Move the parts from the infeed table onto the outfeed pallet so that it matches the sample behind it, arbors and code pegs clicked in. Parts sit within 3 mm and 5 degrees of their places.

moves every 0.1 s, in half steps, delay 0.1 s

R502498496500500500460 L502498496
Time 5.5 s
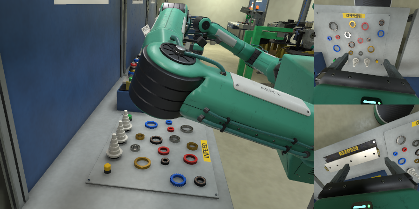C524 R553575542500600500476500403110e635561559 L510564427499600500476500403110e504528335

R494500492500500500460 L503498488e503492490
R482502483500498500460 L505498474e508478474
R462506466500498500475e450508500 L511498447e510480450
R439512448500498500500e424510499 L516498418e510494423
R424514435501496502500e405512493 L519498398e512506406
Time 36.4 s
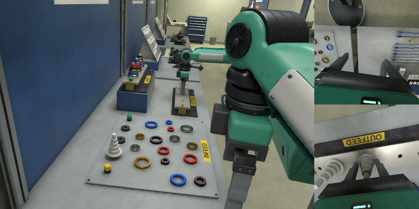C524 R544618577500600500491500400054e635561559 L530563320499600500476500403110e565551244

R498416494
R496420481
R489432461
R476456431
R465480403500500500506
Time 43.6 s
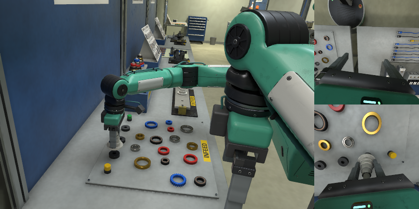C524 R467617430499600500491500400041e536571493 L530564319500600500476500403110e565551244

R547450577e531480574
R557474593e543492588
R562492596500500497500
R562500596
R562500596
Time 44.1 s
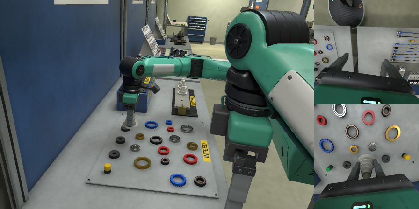C524 R480609452500600500491500400041e546566514 L530563320499600500476500403110e565551244

R563500598
R563500598e575502577
R561502599e575494571
R561500599
R562500596
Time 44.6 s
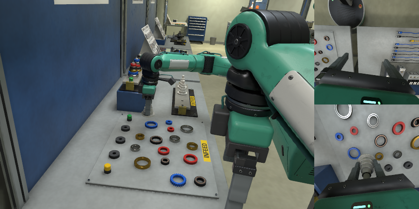C524 R497609479500600500491500400041e565567536 L530564320499600500476500403110e566551244

R562498596
R562500596
R562500596
R562500596
R561498595e592486533
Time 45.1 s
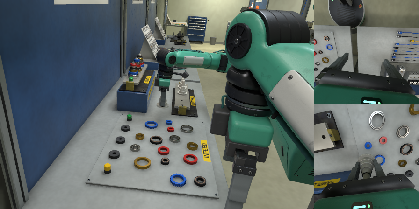C524 R513609505500600500491500400041e590567551 L530563320499600500476500403110e565551244

R561498595e590484527
R562498596e588488521
R562500596e588486517
R559498596
R558500594
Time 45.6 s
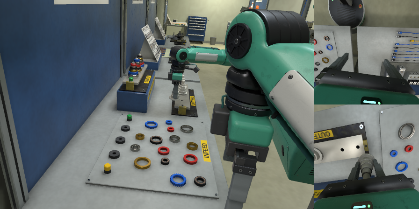C524 R530610532500600500491500400041e616563558 L530563320499600500476500403110e566551244

R556506588
R545516567
R529524543
R514524519
R505518504
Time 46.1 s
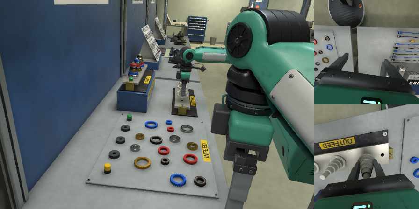C524 R541614550500600500491500400041e633561559 L530563320499600500476500403110e565551244

hold
R502500499
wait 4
R500498497
R499498496
hold
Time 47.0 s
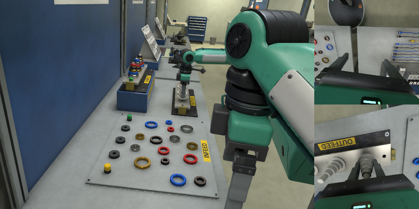C524 R541616550500600500491500400041e633561559 L530563320499600500476500403110e565551244

hold
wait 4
R503500498
R503504498
R504508499
R503508500
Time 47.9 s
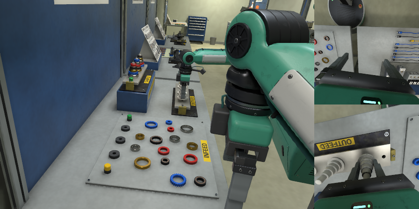C524 R541617550500600500491500400041e633561559 L530563320499600500476500403110e565551244

R502508499
R502510499
R502512499
R502512499
R502508499
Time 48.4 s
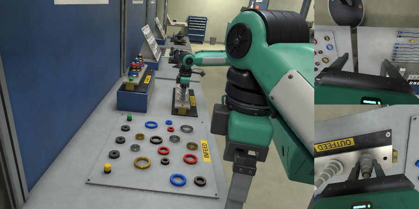C524 R541620550500600500491500400041e633562559 L530563320499600500476500403110e565551244

R502510499
R500514497
R500520497
R500500500
hold
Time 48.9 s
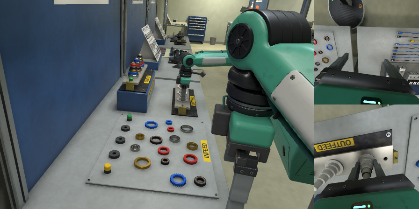C524 R541620550500600500491500400041e633562559 L530563320499600500476500403110e565551244

hold
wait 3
R499496498
R499494498
hold
hold
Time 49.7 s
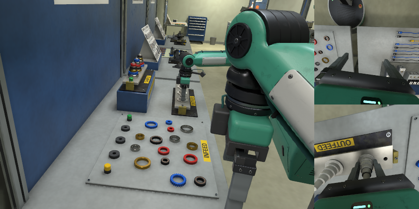C524 R541620550500600500491500400041e633562559 L530563320499600500476500403110e565551244

hold
R502498499
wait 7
R502498499500500500514
R502498499500500500513
hold
hold
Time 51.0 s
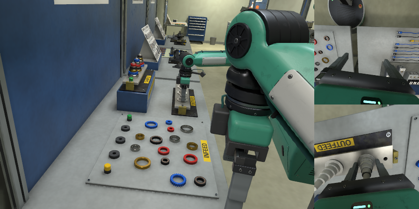C524 R541620550500600500491500400054e634562559 L530563320499600500476500403110e565551244

R502494499
R502480499
R499460498
R500436500
R499420498
R498420494
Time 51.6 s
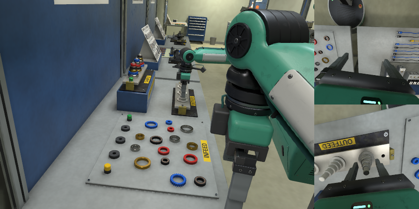C524 R541614550500600500491500400054e633561559 L530563320499600500476500403110e565551244

R492430483
R478450454
R464470425500500500522
R453486407
R452494401e417502492
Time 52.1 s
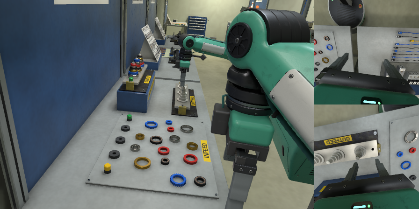C524 R537597543500600500491500400054e625560559 L530563320499600500476500403110e565551244

R452498401
R452500401
R450504403
R447510405
R443522413e412512469
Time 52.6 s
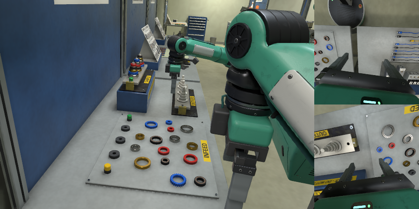C524 R522596513500600500491500400076e602562555 L530563320499600500476500403110e565551244

R440538420e417516465
R438554434e427522465
R442570449
R448582464
R462586476
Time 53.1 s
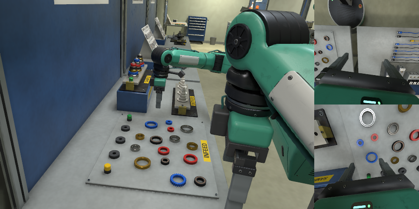C524 R505609493501600500491500400076e580568546 L530564320499600500476500403110e565551244

R480576487
R492558496
R500536500
R501522502
R501510502
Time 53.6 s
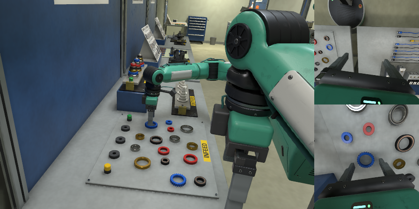C524 R499626489501600500491500400076e575576542 L530563320499600500476500403110e566551244

hold
hold
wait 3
R504498502
hold
hold
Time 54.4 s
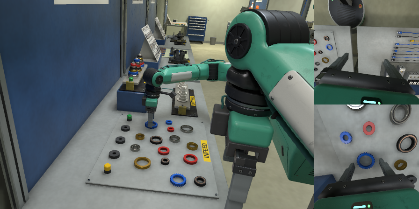C524 R499628490500600500491500400076e576576542 L530563320499600500476500403110e565551244

R501500502
R504510502
R505518504
R505516504
R504510502
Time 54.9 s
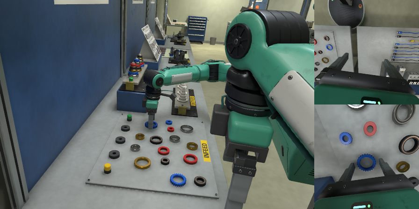C524 R499631490500600500491500400076e576577542 L530563320499600500476500403110e565551244

R503504500
hold
R501498502498498501460
R501498502498498501460
R503500500500500500460
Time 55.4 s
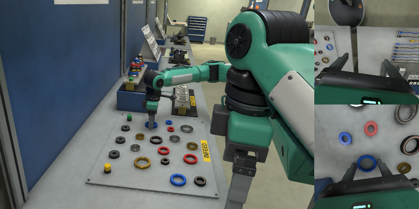C524 R499632490500600500492500400060e577578542 L530563320499600500476500403110e565551244

R503500500500500500490
R503500500500500500490
R503500500500500500490
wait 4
R503486500
R503466500e497482502
R505436504e496466505
R510414507
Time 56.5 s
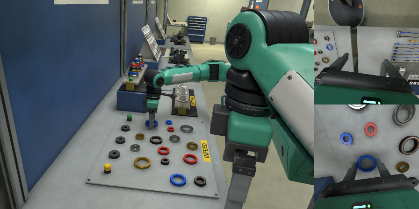C524 R499629490500600500492500400059e577576542 L530563320499600500476500403110e565551244

R524402515
R538404524
R552414536
R559424549
R557440567
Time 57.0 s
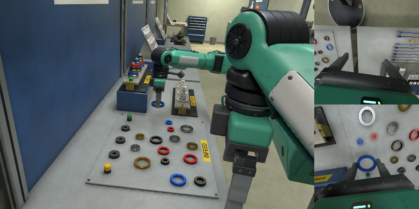C524 R507605495499600500492500400059e583566548 L530563320499600500476500403110e566551244

R552456583
R546474595e576482528
R540486600
R535494604
R532498603
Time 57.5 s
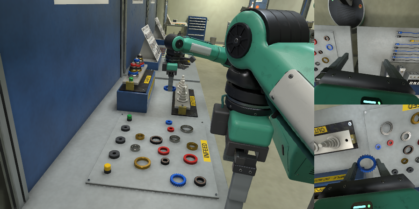C524 R520594515500600499492499400059e603561556 L530563320499600500476500403110e566550244

R532498603
R532498603
R533500605
R532500603
R532498603
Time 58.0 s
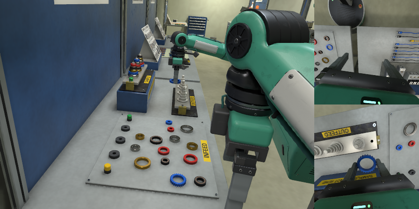C524 R529594547500600499492499400059e619560559 L530563320499600500476500403110e566550244

R532496603
R534498602
R534498602
R532498603
R531498602
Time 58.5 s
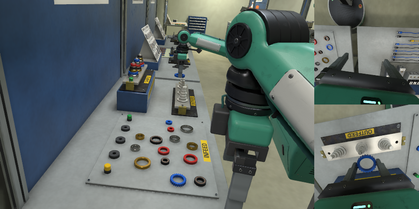C524 R538594576500600499492499400059e627560559 L530563320499600500476500403110e566550244

R531500599e496492501 Le500500503
R529504593
R524510572
R516518548
R508520524503500498500
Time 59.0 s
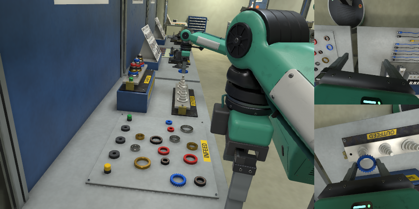C524 R546596601499600499492499400059e627559559 L530563320499600500476500403110e566550244

R502516506
R502508499
hold
hold
hold
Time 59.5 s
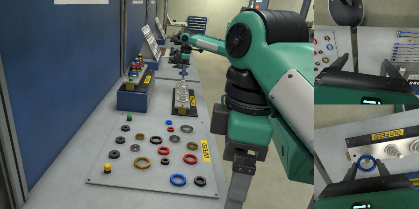C524 R547600605501600500492500400059e626559559 L530563320499600500476500403110e566550244

hold
hold
R499496496
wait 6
R502508496
R502522496
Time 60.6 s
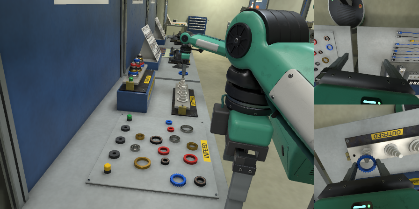C524 R546600605500600500491500400059e626559559 L530563320499600500476500403110e566550244

R503542498
R503556498
R503558498
R502550499500500503500
R502538499
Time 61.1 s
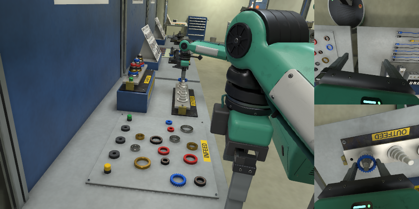C524 R546612604501600500491500400059e627562559 L530563320499600500476500403110e566550244

R503526498
R503518498
R502516499
hold
hold
